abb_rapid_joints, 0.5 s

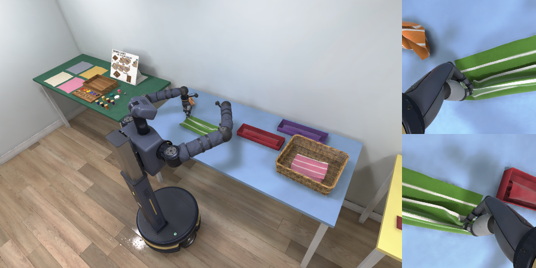R joints 97 29 -101 71 103 -86 54, 568 -145 71, -64 17 -75, 73 -15 -67, 0, tips 14 38 125, 17 52 126, 7 44 67, -10 42 60, -21 41 54. L joints 83 38 -78 84 89 -97 71, 536 171 70, -59 -31 -74, -68 -31 67, 0, tips 10 -42 124, 17 -53 126, 7 -45 62, -10 -43 56, -22 -42 51. Torso joints 578. Base. Camera -433 -1072 1336, 48 55 -69, 68 -72 -10
T_ROB_R: MoveAbsJ [96.6,28.5,-100.6,70.6,102.7,-86.5,53.6], vmax, fine, tool0;
T_ROB_R: g_MoveTo 0.0;
T_ROB_R: Set_thumb [14.3,38.4,125.1];
T_ROB_R: Set_index [17.0,52.1,125.8];
T_ROB_R: Set_middle [6.5,43.6,67.0];
T_ROB_R: Set_ring [-10.0,41.6,59.8];
T_ROB_R: Set_little [-21.3,40.7,53.8];
T_ROB_L: MoveAbsJ [83.2,38.3,-78.4,83.7,88.9,-96.8,70.7], vmax, fine, tool0;
T_ROB_L: g_MoveTo 0.0;
T_ROB_L: Set_thumb [10.4,-42.2,124.3];
T_ROB_L: Set_index [16.9,-52.5,125.9];
T_ROB_L: Set_middle [6.5,-44.9,62.4];
T_ROB_L: Set_ring [-9.7,-42.6,56.0];
T_ROB_L: Set_little [-22.0,-41.9,51.0];
Set_torso [578.5];
Set_base [0.0,0.0,0.0];

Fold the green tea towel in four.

T_ROB_R: MoveAbsJ [99.0,29.4,-102.9,75.9,96.1,-80.4,60.3], vmax, fine, tool0;
T_ROB_R: Set_thumb [15.1,47.5,123.0];
T_ROB_R: Set_index [17.9,43.9,123.4];
T_ROB_R: Set_middle [6.5,43.9,66.4];
T_ROB_R: Set_ring [-10.3,41.8,59.3];
T_ROB_R: Set_little [-21.4,40.8,53.2];
T_ROB_L: MoveAbsJ [84.7,38.6,-79.9,87.8,81.1,-94.3,76.0], vmax, fine, tool0;
T_ROB_L: Set_thumb [16.3,-55.2,120.1];
T_ROB_L: Set_index [19.2,-38.9,121.6];
T_ROB_L: Set_middle [6.5,-44.6,63.1];
T_ROB_L: Set_ring [-9.8,-42.8,55.7];
T_ROB_L: Set_little [-21.6,-41.8,51.1];
